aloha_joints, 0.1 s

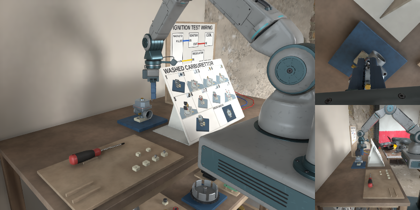R joints -10 43 -11 91 10 47 122, 622 28 127, 0 0 -100, -81 59 0, 7. Torso joints 614. Base. Camera -223 633 407, 77 -57 -30, -60 -80 0
[-0.180, 0.755, -0.187, 1.595, 0.172, 0.813, 2.129, 0.07, 0.614, 0.000, 0.000, 0.000]

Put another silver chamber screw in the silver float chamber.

[-0.183, 0.779, -0.184, 1.587, 0.176, 0.795, 2.130, 0.00, 0.614, 0.000, 0.000, 0.000]
